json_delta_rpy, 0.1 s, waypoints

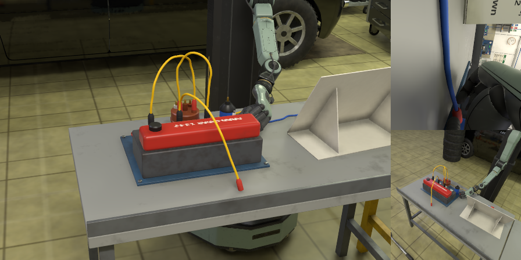R 478 -256 11, 7 -83 -55, 100 6 4, 15, tips 22 32 129, 23 80 131, 8 52 89, -13 49 79. Base. Camera 1935 -1005 843, -83 33 -46, 36 93 2

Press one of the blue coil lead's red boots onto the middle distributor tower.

{"arm": {"position": {"x": -1.1, "y": -1.6, "z": 2.8}, "rotation": {"roll": 0.1, "pitch": 0.0, "yaw": 0.1}, "grip": 0.06, "thumb": {"thumb_x": 0.0, "thumb_y": 5.1, "thumb_z": 0.0}, "index": {"index_x": 0.9, "index_y": -6.1, "index_z": 0.0}, "middle": {"middle_x": 0.0, "middle_y": 0.0, "middle_z": -0.5}, "ring": {"ring_x": 0.0, "ring_y": -0.4, "ring_z": -0.7}}}
